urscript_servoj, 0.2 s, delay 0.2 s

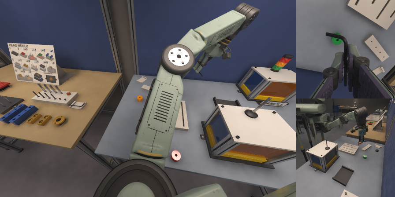R joints 27 119 99 47 79 115 107, 662 -437 226, 20 27 -94, -9 96 25, 4. Torso joints 619. Base. Camera 235 -22 502, 69 -19 -70, -27 -96 0
servoj([0.4734, 2.0790, 1.7270, 0.8182, 1.3872, 2.0029, 1.8700])
rq_move(245)
set_torso([0.619])
set_base([0.000, 0.000, 0.0000])

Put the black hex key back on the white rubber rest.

servoj([0.2368, 2.0498, 1.7464, 0.9718, 1.4096, 1.8505, 1.3393])
rq_move(255)
set_base([0.000, 0.000, 0.0004])
